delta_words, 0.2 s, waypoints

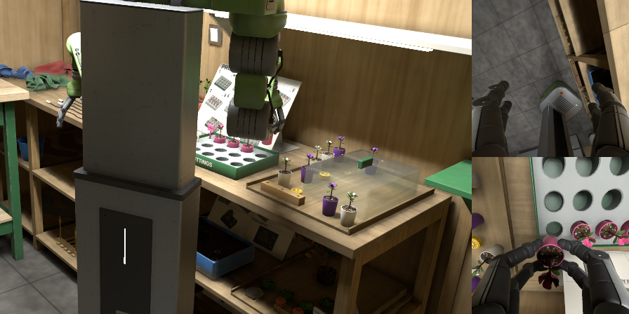R 147 509 1734, 8 99 9, -77 0 64, 22, tips 19 -19 146, 18 19 145, -18 17 146, -18 -18 146. L -480 525 1730, 0 100 0, 94 0 35, 126, tips 18 74 147, 18 -74 147, -18 -74 147, -18 74 147. Base. Camera 1473, 3 33 94, 100 -8 0

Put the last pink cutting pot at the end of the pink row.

R left 15 down 27 away 1 tipaway 0 close 15t500510497i501486495m501488496r501512496 L right 0 B500500500
